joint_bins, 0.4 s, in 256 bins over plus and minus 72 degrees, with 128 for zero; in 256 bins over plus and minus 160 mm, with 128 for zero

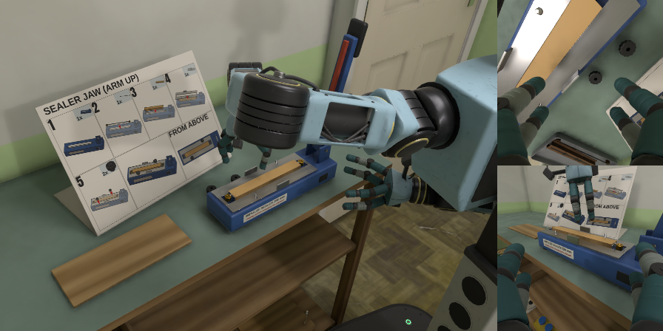R joints -29 11 -66 118 -67 -9 135, 205 196 93, 56 83 -2, 83 -56 1, 112, tips 19 -66 131, 19 66 131, -19 66 131, -19 -66 131. L joints 26 113 -38 126 -77 61 76, 354 394 113, 12 -9 -99, 58 81 0, 71, tips 19 43 131, 19 -44 132, -19 -44 131, -19 43 131. Torso joints 652. Base. Camera -430 750 757, 71 -33 -62, -39 -92 4

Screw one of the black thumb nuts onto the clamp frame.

128 128 128 128 128 128 128 255 128 128 128 128 128 128 128 128 128 128 128 128 122 123 134 118 125 135 148 112 128 116 128 128 136 128 128 136 128 128 120 128 128 128 128 128
